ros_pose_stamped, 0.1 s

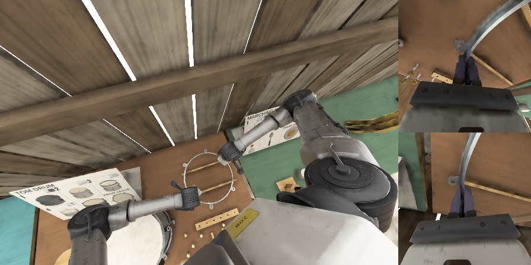R 236 -238 82, -1 2 -100, -16 99 2, 5. L 194 22 86, -1 2 -100, 17 -99 -2, 5. Base. Head -37 68. Camera 205 -34 863, 30 -23 -93, -61 -79 0
right_pose: {position: {x: 0.2364, y: -0.2385, z: 0.0822}, orientation: {x: 0.081, y: -0.997, z: -0.009, w: 0.002}}
right_gripper: {position: 0.0047}
left_pose: {position: {x: 0.1940, y: 0.0217, z: 0.0857}, orientation: {x: -0.996, y: -0.083, z: 0.004, w: 0.010}}
left_gripper: {position: 0.0048}
base: {forward: 0.0000, left: 0.0000, turn_left: 0.000}
head: {pan: -0.652, tilt: 1.188}

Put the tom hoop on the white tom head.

right_pose: {position: {x: 0.2437, y: -0.2257, z: 0.0998}, orientation: {x: 0.061, y: -0.998, z: -0.032, w: 0.012}}
right_gripper: {position: 0.0000}
left_pose: {position: {x: 0.2140, y: 0.0351, z: 0.1165}, orientation: {x: -0.998, y: -0.059, z: 0.013, w: 0.033}}
left_gripper: {position: 0.0005}
